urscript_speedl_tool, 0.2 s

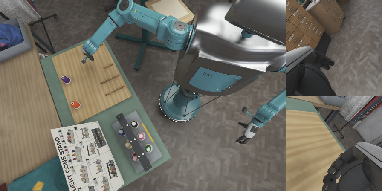R -401 829 554, 0 100 0, -73 0 68, 20, tips 15 29 124, 21 63 125, 5 64 125. L 610 942 42, 0 100 0, 28 0 96, 96, tips 15 12 123, 21 -106 124, 4 -106 125. Base. Camera 928, -3 95 31, 100 3 0

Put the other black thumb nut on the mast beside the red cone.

speedl(in_tool([0.000, 0.000, 0.000, 0.00, 0.00, 0.00]), a=5) # right
rq_move(243) # right
set_thumb([0.000, 0.000, 0.000]) # right
set_index([0.000, 0.000, 0.000]) # right
set_middle([0.000, 0.000, 0.000]) # right
speedl(in_tool([0.000, 0.000, 0.000, 0.00, 0.00, 0.00]), a=5) # left
rq_move(0) # left
set_thumb([0.000, 0.000, 0.000]) # left
set_index([0.000, 0.000, 0.000]) # left
set_middle([0.000, 0.000, 0.000]) # left
set_base([0.020, 0.000, 0.06])
